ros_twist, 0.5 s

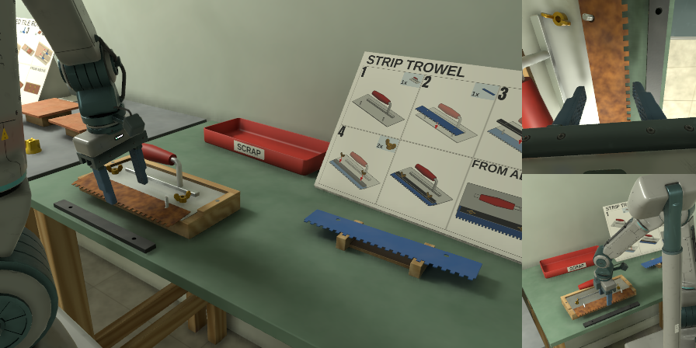R 352 217 54, 18 1 -98, -98 -8 -18, 61. Base. Camera -32 -436 396, 69 60 -40, 66 -75 1

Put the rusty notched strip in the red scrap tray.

twist: {linear: {x: -0.001, y: 0.005, z: -0.026}, angular: {x: 0.00, y: -0.03, z: 0.01}}
gripper: {position: 0.061}
cmd_vel: {linear: {x: 0.000, y: 0.000}, angular: {z: 0.000}}
